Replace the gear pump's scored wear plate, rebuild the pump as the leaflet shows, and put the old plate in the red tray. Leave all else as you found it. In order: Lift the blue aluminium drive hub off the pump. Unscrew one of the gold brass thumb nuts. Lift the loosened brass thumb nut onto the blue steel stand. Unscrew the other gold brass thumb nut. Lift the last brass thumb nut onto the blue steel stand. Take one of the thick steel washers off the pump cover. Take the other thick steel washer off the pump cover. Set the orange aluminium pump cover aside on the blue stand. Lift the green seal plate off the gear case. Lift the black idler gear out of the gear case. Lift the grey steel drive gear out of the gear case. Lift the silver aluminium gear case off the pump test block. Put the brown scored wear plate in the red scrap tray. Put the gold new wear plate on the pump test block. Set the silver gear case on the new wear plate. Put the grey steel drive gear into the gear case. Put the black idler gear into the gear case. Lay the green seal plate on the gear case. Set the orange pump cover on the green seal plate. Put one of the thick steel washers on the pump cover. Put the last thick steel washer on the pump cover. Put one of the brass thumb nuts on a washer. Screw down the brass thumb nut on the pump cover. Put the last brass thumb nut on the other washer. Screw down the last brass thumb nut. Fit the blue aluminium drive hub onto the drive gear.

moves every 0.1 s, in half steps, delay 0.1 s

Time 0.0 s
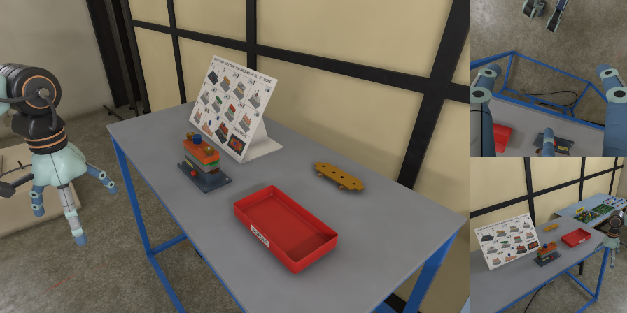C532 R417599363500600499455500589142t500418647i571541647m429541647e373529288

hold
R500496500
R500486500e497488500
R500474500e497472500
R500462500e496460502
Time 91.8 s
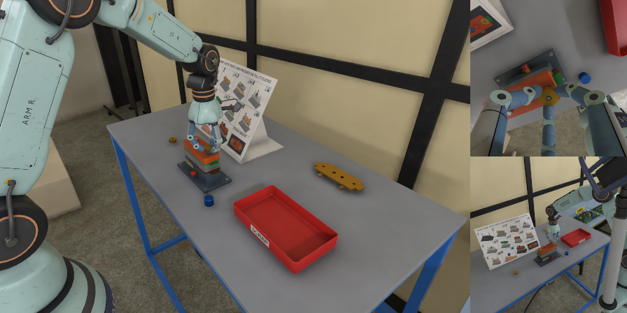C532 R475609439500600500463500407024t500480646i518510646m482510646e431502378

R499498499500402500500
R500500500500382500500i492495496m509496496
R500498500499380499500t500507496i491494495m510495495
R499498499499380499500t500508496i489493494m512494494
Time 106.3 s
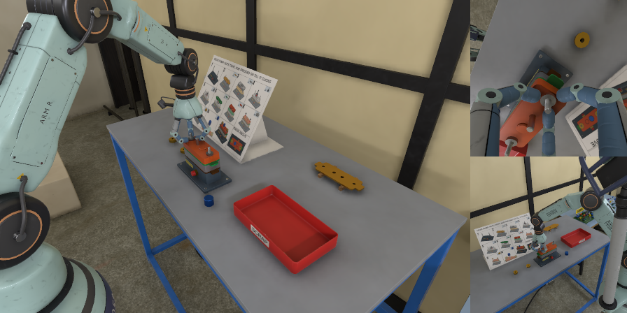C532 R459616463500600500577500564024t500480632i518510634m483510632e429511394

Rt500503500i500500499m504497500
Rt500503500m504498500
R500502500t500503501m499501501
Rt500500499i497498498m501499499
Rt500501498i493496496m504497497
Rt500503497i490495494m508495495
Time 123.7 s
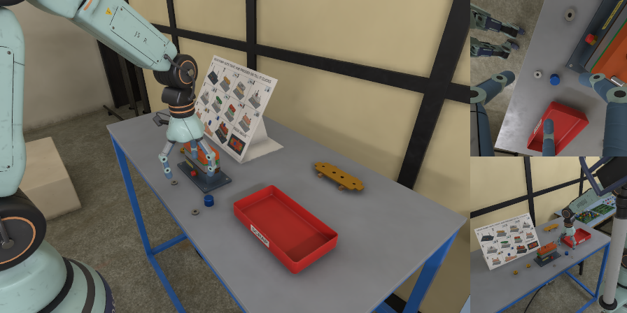C532 R466607416502600498587499549100t500439647i549528647m451528647e421493362

R511486610501494501500t500498500i497498500
R512494609501492501500t500501500i492495499m508495499
R512504603503492503500t500502500i499499500m501499500
R509518583t500505500
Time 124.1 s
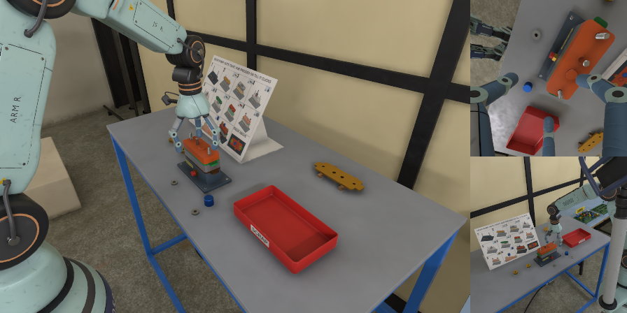C532 R469603439501600498585500553091t500442647i545526647m456526647e427499376

R505532558501496501500t500504500
R502542530
R502546510
R501542501
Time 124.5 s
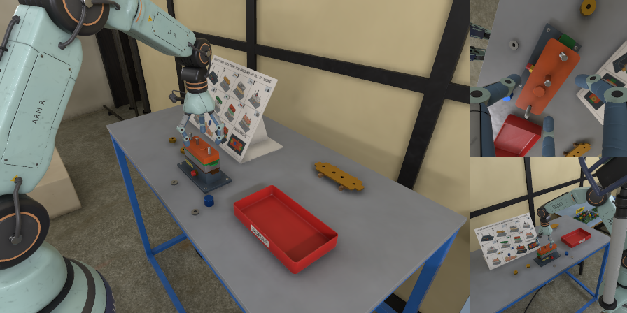C532 R470611453500600499583501556087t500448647i545526647m455526647e432508387

R500532500
R500518500
hold
hold
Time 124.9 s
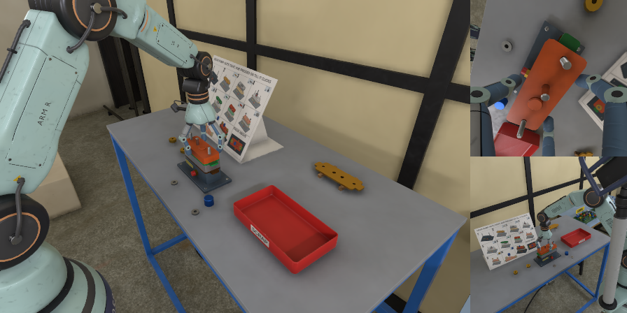C532 R470616453500600499583501556087t500448647i545526647m455526647e433509389

Rt500506500i495497500m505497500
Rt500512500i490494500m510494500
Rt500512500i490494500m510494500
Rt500501500i494497500
Rt500503499i498498499m502498499
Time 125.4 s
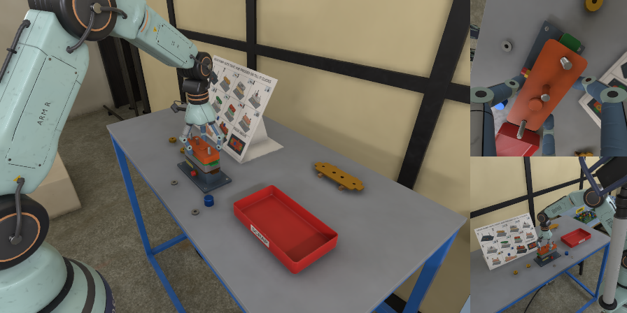C532 R470616453500600499583501556073t500454647i538522647m462522647e433509389

Rt500507498i495496498m504495498
Rt500511498i493494498m506494498
Ri494494499
Rt500513498i494493499m507493498
Rm507492498
Ri496492499m505492499
hold
R500494500
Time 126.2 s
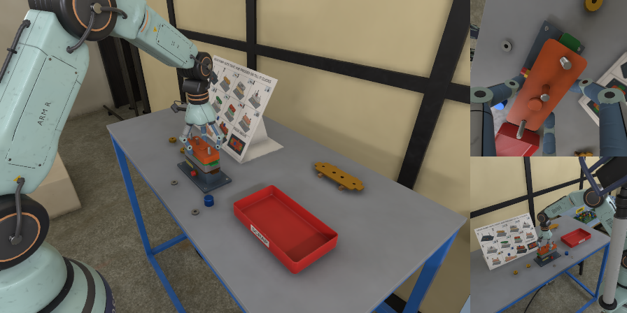C532 R470616453500600499583501556067t500454646i533521646m467521646e433509389

R500484500
R499468499t500512498i497491498m503491498
R499456499
R500450500
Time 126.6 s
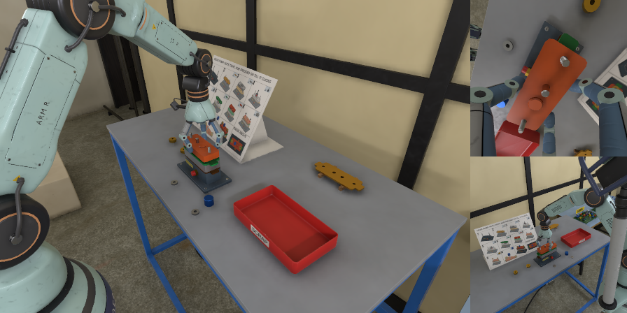C532 R470612453500600499583500556067t500453646i533520646m467521646e431507387

R500452500
R500464500i498491499m502491499
R499478499
hold
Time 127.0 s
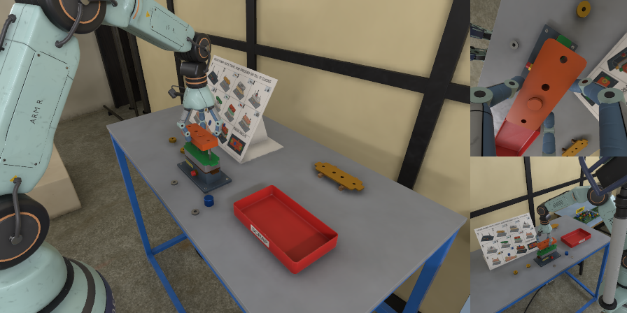C532 R470604453500600499583500556067t500453646i533520646m467520646e430505385

R500494500
hold
hold
R506488500
R517482497
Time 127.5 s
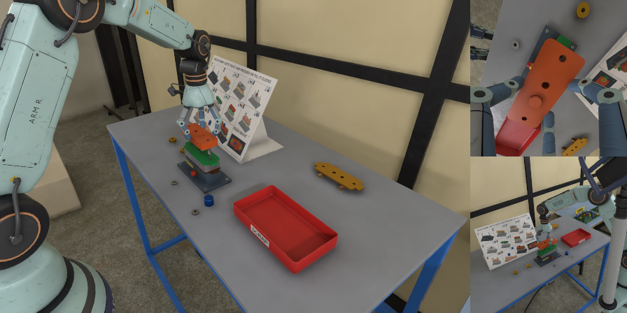C532 R470603453500600499583501556066t500453646i533520646m467520646e430505384

R541486492
R562496487
R573504487501500499500
R576510487
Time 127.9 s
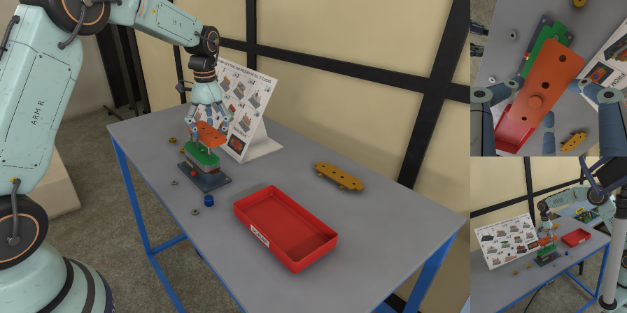C532 R480601451500600499583501556066t500453646i533520646m467520646e435507385

R573518487
R572526489
R570530487
R570532487
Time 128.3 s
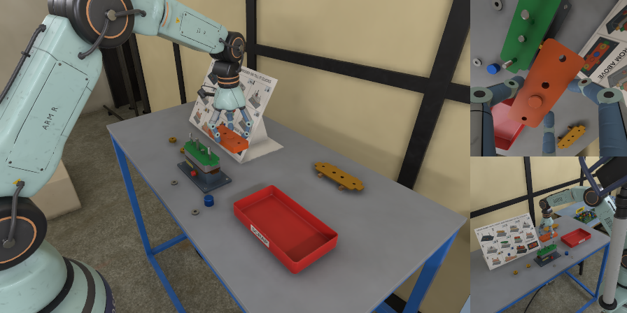C532 R496606449500600500583500556066t500453646i533520646m467520646e444514387

R569534489
R566538489500500497500
R561544489
R556550490
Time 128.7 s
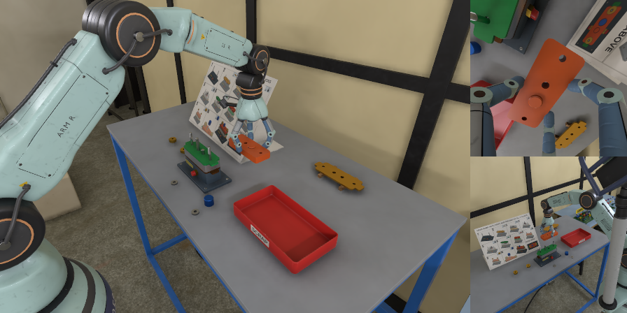C532 R509613447500600500583500556066t500453646i533520646m467520646e451521389

R554554490
R547556492501500499500
R537554494
R524548495
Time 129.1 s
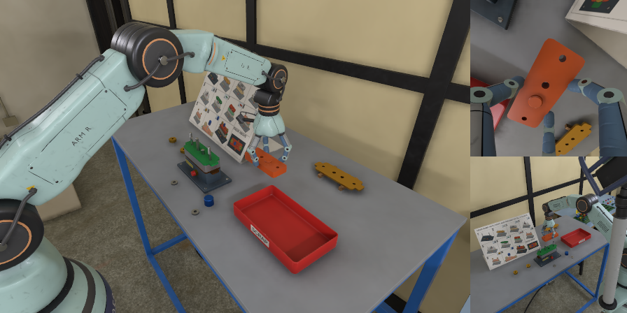C532 R522627445501600500583499556066t500453646i533520646m467520646e460533391

R513538498
R504526498
R501512499
hold
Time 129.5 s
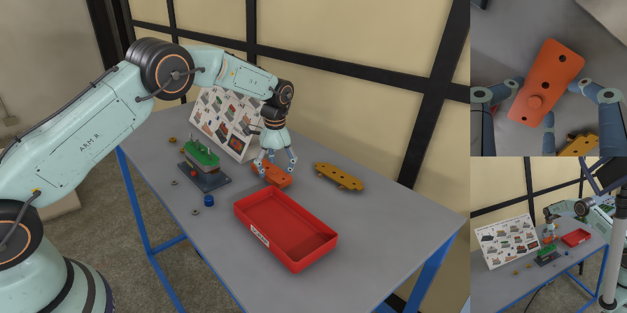C532 R524635444501600500583499556066t500453646i533520646m467520646e462537392

hold
hold
hold
R497500500499500501500
R499502501
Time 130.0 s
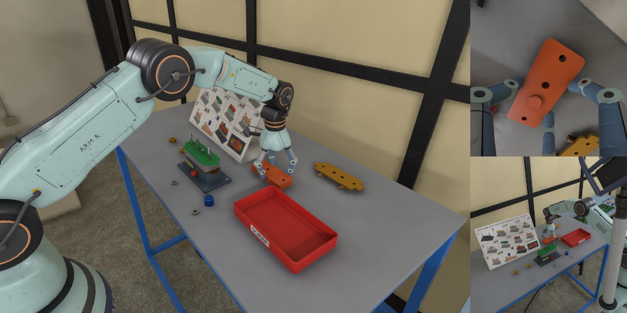C532 R524635444501600500583499556066t500453646i533520646m467520646e462537392

R500504500499500501500
R500502500
R500500500499500501500
hold
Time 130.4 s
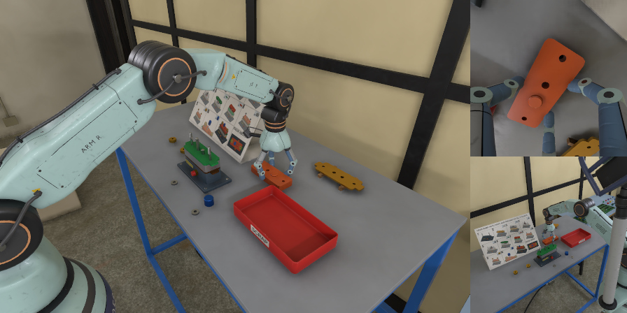C532 R524636444500600499583500556066t500453646i533520646m467520646e463539393

R499498499
hold
hold
R500498500
R500500500
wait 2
R500500500t500510499i499495499m502495499
Rt500503500i500498500m500498500
Rt500499500i501500500m499500500
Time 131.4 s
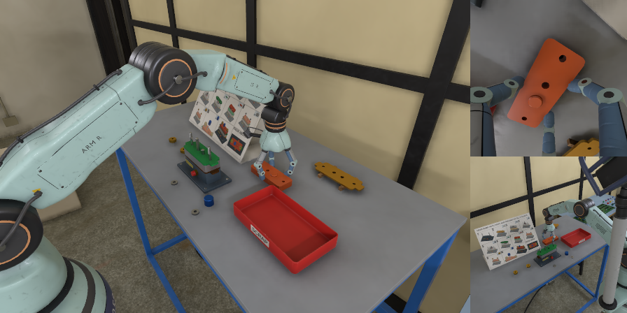C532 R524636444500600499583500556068t500452647i533520646m467521646e463539393

Rt500497500i503501500m497501500
Rt500495500i505502500m495502500
Rt500494500i511505500m489505500
Rt500497500i510505500
Rt500502500i506503500m494503500
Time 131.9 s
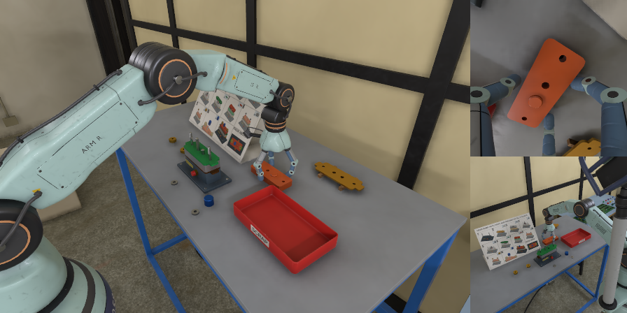C532 R524636444500600499583500556084t500446647i542525646m458525646e463539393

hold
hold
hold
hold
R500488500
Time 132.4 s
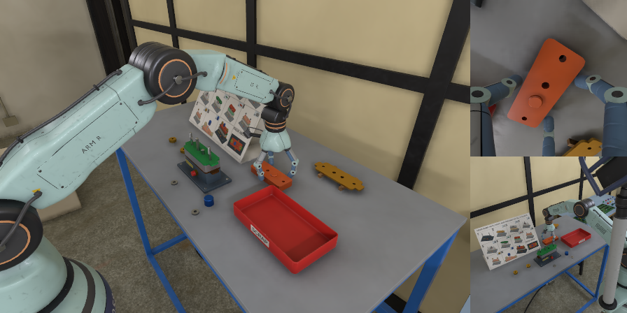C532 R524636444500600499583500556085t500449647i544526646m457526646e463539393

R499474499t500499500i501501500m498500500
R494454500
R487442502
R466436506i501500500
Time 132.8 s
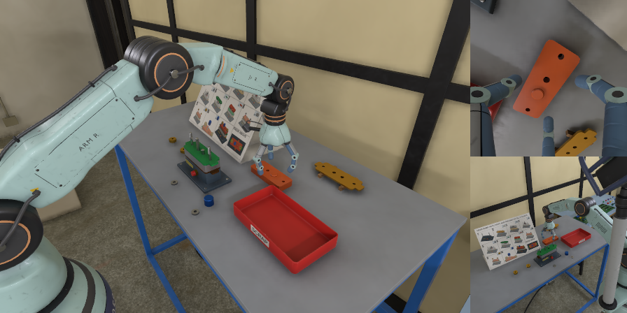C532 R523629444500600499583500556087t500448647i544526646m455525646e462536392

R442436508
R424438513
R417440514
R414444515
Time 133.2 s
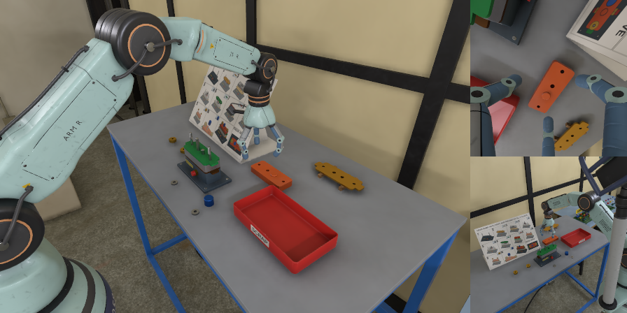C532 R508614447501600499583500556087t500448647i545526646m455525646e450521389

R411446515
R408454515
R407466516
R407496516
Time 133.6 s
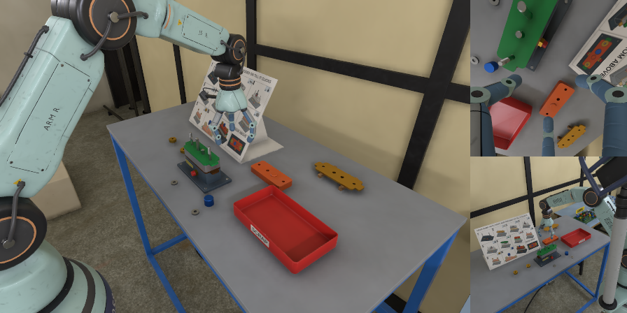C532 R488604450501600499583499556087t500448647i545526646m455525646e438510386

R410524516500500503500
R424540513
R444546510
R466548506
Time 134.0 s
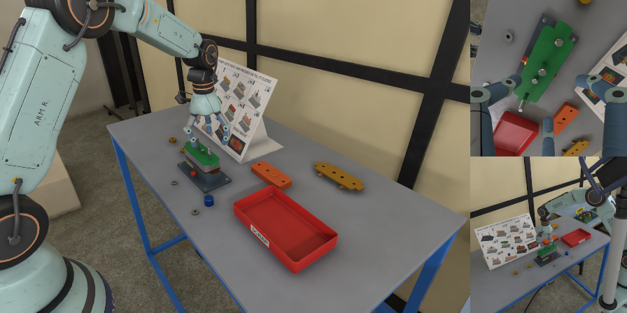C532 R472611452500600499583500556087t500448647i545526646m455525646e432508387

R483546503
R496538502
R500528500
R501516499
